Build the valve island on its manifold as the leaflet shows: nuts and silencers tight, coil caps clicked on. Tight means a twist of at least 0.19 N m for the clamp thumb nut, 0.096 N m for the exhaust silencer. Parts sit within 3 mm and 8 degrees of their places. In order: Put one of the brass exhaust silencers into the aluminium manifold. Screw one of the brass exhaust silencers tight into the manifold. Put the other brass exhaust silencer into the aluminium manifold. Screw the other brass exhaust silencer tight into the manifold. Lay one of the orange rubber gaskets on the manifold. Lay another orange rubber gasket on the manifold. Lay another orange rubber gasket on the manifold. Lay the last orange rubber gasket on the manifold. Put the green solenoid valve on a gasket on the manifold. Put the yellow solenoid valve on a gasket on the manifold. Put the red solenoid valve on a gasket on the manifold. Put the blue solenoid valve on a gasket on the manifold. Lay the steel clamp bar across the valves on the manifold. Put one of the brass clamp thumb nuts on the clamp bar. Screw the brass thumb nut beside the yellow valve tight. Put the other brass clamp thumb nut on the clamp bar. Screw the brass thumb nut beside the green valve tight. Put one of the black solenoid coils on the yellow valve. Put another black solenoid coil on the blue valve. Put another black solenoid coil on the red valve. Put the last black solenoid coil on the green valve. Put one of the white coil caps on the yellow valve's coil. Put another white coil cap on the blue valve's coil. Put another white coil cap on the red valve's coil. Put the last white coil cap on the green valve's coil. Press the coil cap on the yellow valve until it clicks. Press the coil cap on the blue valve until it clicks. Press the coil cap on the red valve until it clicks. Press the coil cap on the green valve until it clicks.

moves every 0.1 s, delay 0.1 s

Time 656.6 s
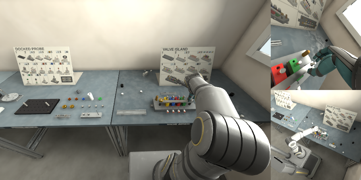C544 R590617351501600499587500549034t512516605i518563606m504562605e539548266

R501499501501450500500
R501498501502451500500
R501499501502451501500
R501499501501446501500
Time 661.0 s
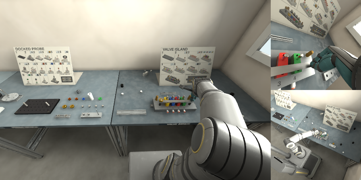C544 R589617351500600500578500562000t509535603i518536603m503545605e539548264

R504498502500570498500
R504498501499572498500
R504499500499573498500e530521557
R504500499499573499500e530527557
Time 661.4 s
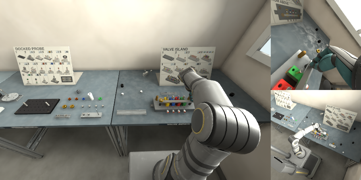C544 R590617350500600500599500489000t509535603i517534602m503544604e545550277

R504500498499572499500
R503500497498556500500
R503500497498534500500
hold
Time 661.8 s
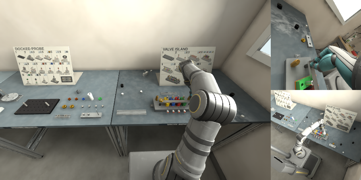C544 R590617350501600499561499421000t508535603i517533602m504543604e554559293

hold
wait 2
Rt505504499i501506503m500502501
Rt504493501i501516505m500510502
Rt504484501i503528505m500517501
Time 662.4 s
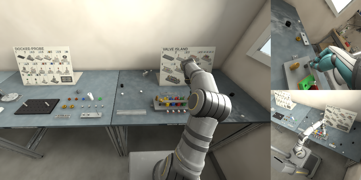C544 R589617350500600499551499414000t508535603i517533602m504543604e555561296

Rt504482501i501526503m500517500
R502501496i501532502m500511500
Ri501534503
Ri500538504
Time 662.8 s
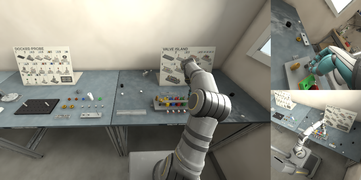C544 R590616350501600499551499414018t512519604i517538598m503561605e555561296

Ri500537504
Ri500508502
R501499501500499500500i500492502
R501499501500483500500i500488502
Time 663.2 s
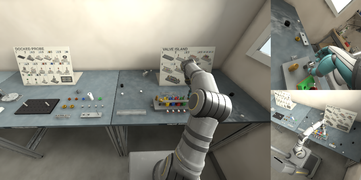C544 R590617349500600498551498414040t512516604i517575603m503562605e555561296

R501499501500461500500i500491501
R500499501500441500500
R500499501500431500500
R499499501500428500500
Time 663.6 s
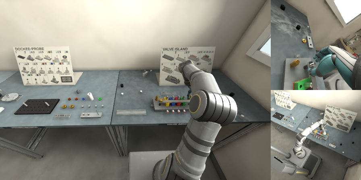C544 R590617350501600498577499436034t512516604i518563605m503562605e552556290

R499499500500428500500
R498499500500429500500
R499500500501430500500
R499500500501435500500
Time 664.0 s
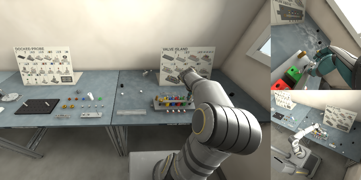C544 R590617351501600499599499514034t512516604i518563605m503562605e543549272

R500499500501441500500
R501498501501447500500
R502498501502450500500
R502498501502451500500
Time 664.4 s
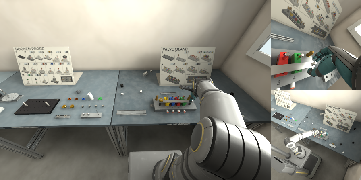C544 R589617351501600499565500576034t512516604i518562605m503562605e538548263

R501499501502450500500
R501499502501444501500
R500499502501437501500
R500498501501431501500
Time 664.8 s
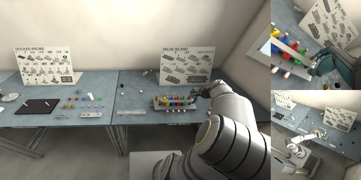C544 R589617351501600501513499599034t512516604i518562605m503562605e542548265

R500498501501428501500
R500499500501427501500e542521545
R501501500500427501500
R501501499500427501500
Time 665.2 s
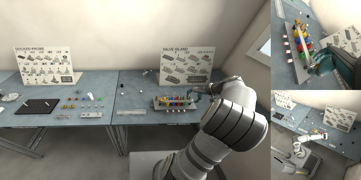C544 R588617351501600502437499578034t512516604i518562605m503562605e553552279

R501501499499429501500
R501500500499446501500
R501500500499469501500
R500500500
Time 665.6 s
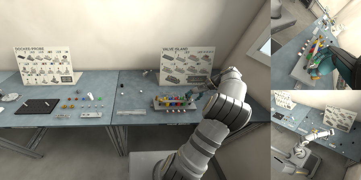C544 R588617350499600502400499509034t512516604i518562605m503562605e564562292

Rt500501500i500498500m500498500
Rt500504500i500495500m500495500
Ri500495500
Rt500504500i500495500m500495500
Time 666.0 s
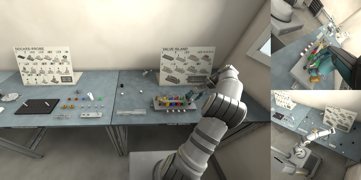C544 R588617350498600501400498499031t512517604i518561605m504560605e566564294

Rt500504500i500495500m500495500
Rt500504500i500495500m500495500
Rt500504500i500495500m500495500
Rt500504500i500494500m500495500
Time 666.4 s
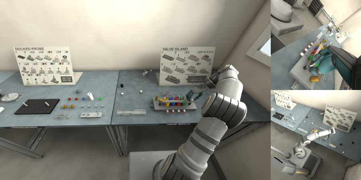C544 R588617350498600501400498499021t513521604i518555605m504554605e566564294

Rt500504500i500494500m500495500
Rt500504500i500494500m500495500
Rt500504500i500494500m500495500
Rt500504500i500494500m500495500
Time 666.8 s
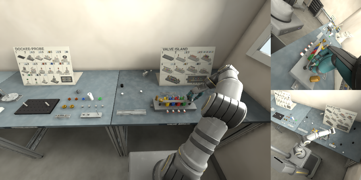C544 R588617350498600501400498499010t513526604i518548606m504548605e566564294

Rt500504500m500495500
Rt500505500
Rt500503499i500496499m500499499
Rt500504498i500495498
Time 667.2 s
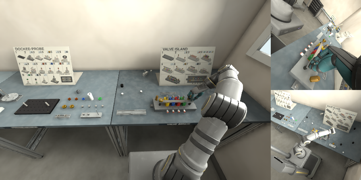C544 R588617350498600501400498499002t513529605i518544606m504543606e566564294

R500500500500502500500t500505498m500499499
R499500500500519500500t501507498i499495498m500499499
R499500501500541500500
R499499501500560500500t501507498i499495498m500498499
R500499501500569500500
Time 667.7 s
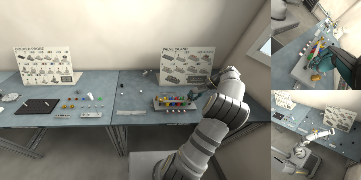C544 R588617350498600501401498517000t513530604i518542605m503542604e564561291

R500499501500572500500t501508497
R500499501500572500500t501509497i499495498m500497499
R500499502501572500500t501510497i499495498
R501500502501572500500t501509497
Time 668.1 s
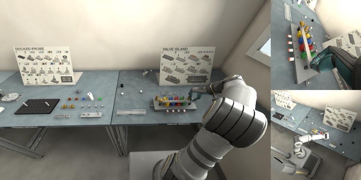C544 R588617351500600501445499583000t513531604i517539604m503543605e552551277

R501500502501566500500
R501499502500559499500
R501499502500553499500
R501499502500550499500
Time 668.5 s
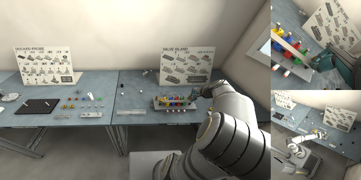C544 R589617351500600501519499598000t512533603i517537603m503544606e541548265

R501499502501550500500
R502499502501551500500i500497499
R502499502501556500500
R503499502501562499500t503507498
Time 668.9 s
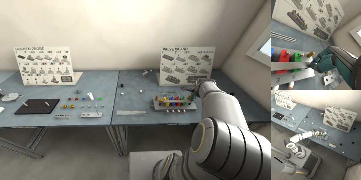C544 R589617351501600500570500572000t511533603i517537603m503544606e538548263

R503499502500568498500t503507498m501496498
R503499501500572498500t503508498i500497498m501496498
R503499500500573499500t504508498
R503499499500573499500i500498499m500496498
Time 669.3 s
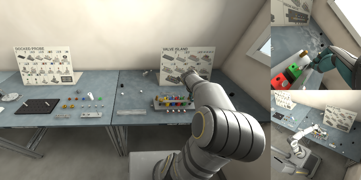C544 R590617351501600499600499506000t509533603i517535603m503542605e544549274

R503500499499573500500
R503501498499571500500t505508498m500497499e526531552
R502501498499552500500i499499500
R502501498499530500500m501497500
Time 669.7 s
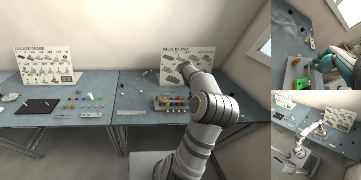C544 R590617350501600499572499430000t508534603i517533602m503540604e552557291

R501501497499511501500t505509497i500499499m501497499
hold
hold
hold
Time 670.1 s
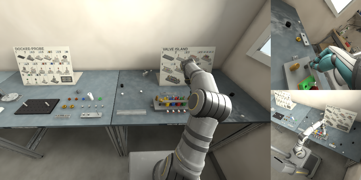C544 R590617350501600499552498414000t508534603i517532601m504539605e555561296

Rt505507498i500502501m500499499
R502501498t504498500i501511504m499507500
Rt504487501i502523505m499519502
Rt504482501i502529505m500521502
Ri502528504m500516500
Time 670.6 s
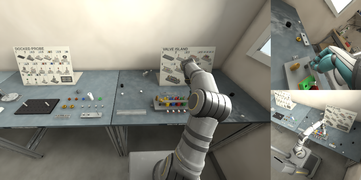C544 R590617350501600499552498414001t509529603i517535600m503550606e555561296

Ri500528502m500509499
Ri499511499m500504499
Ri499503500
Ri500498501
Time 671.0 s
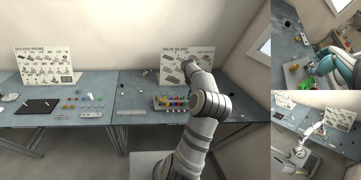C544 R590617349501600498551498414035t512516604i518566604m503563605e555561296

Ri500497501
R500500500500490500500m500499500
R500500500500468500500
R500500501500446500500
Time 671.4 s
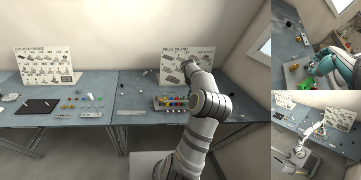C544 R590617349501600498556498417034t512516604i518563606m503563605e555560296

R499499501500433500500
R498499500500429500500
R498499500500428500500
R498499500500428500500
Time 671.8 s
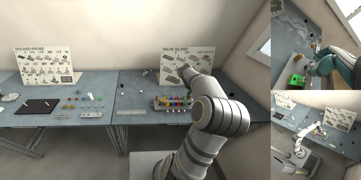C544 R590617350501600499597499477034t512516604i518563606m503562605e548552282

R499500500500429500500
R499500500501433500500
R500499500501439500500
R501498500502446500500
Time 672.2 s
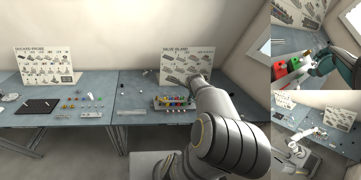C544 R589618351501600499584500555034t512516604i518563606m503562605e540548267

R502498501502449500500
R502498501502451500500
R502499502501451500500
R501499502501446500500
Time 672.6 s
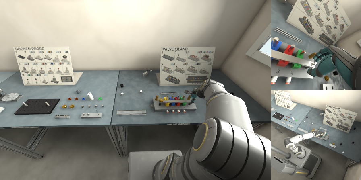C544 R589618351501600500539499592034t512516604i518563606m503562605e539548263

R500499502501439500500
R500499502501432501500
R500499501501429501500
R501499500501427501500
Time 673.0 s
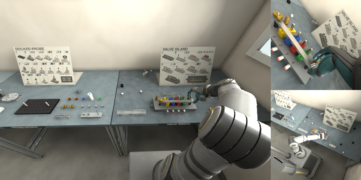C544 R589617351501600501470499595034t512516604i518563606m503562605e546549270

R501500500501427501500e542524545
R501500499500427501500
R501501499499427501500
R501500499499440501500
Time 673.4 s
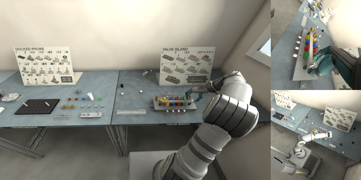C544 R588617351499600502409499541034t512516604i518563606m503562605e559556285

R500500499499463501500
R500500499
hold
R500500500499499500500t500504500i500494500m500495500
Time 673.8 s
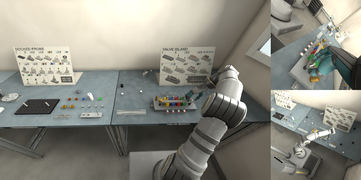C544 R588617350498600501400498500034t512516604i518563606m503562605e565563293

hold
Rt500504500i500494500m500495500
Rt500504500i500494500m500495500
Ri500494500m500495500
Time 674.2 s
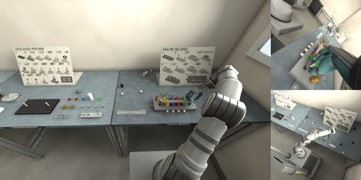C544 R588617350498600501400498499025t512520604i518557606m503557605e565564294

Rt500504500i500494500m500495500
Rt500504500i500494500m500495500
Rt500504500i500494499m500495500
Rt500504500i500493499m500495500
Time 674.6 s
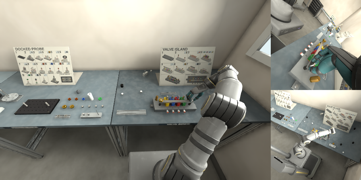C544 R588617350498600500400498499014t513524604i518550606m503551605e565564294

Rt500504500i500494500m500495500
Rt500504500m500495500
Rt500504500i500497500m500495500
Rt500505500m500496500
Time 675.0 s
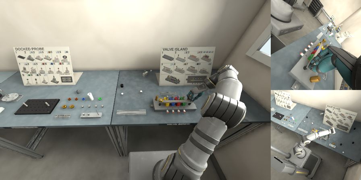C544 R588617350498600500400498499004t513528604i518544606m503545605e565564294

Rt500502500i500497499m500500499
Rt501505498i499494498m500500499
hold
R500500501500512500500i499496499
R500500501500535500500t500505499i500496499m500498500
